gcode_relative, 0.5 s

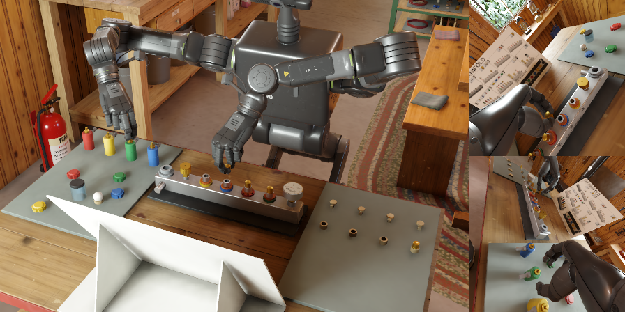R 436 -329 99, 0 1 -100, 65 76 1, 43, tips 15 18 124, 24 75 125, 6 75 125, -10 40 66, -22 39 59. L 511 1 121, 0 1 -100, -92 38 0, 5, tips 15 -36 124, 23 -55 125, 5 -56 125, -10 -43 56, -22 -42 51. Base. Camera 1540 442 896, -77 -32 -56, -38 92 0

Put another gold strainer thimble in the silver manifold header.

T1 G91 G1 X0.0 Y0.4 Z0.2
T2 G91 G1 X-1.0 Y-2.3 Z-19.1 A-0.1 B0.1 C0.1 S0.0
